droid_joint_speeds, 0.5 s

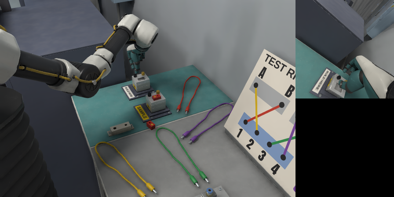R joints 43 8 62 34 -80 -49, 620 -224 103, 0 0 -100, 69 72 -1, 14, tips 15 26 124, 15 67 125, 7 44 74, -10 40 66, -21 39 59. Torso joints 430. Base. Camera -284 -684 717, 72 33 -61, 39 -92 -3

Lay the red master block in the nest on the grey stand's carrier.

[-0.13, 0.10, 0.25, 0.12, -0.12, 0.00, 0.78, 0.000, -0.007, 0.001, 0.000, 0.009, 0.000, 0.000, 0.000, 0.000, 0.000, 0.000, 0.000, 0.000, 0.000, 0.000, 0.000, 0.000, 0.000, 0.000]
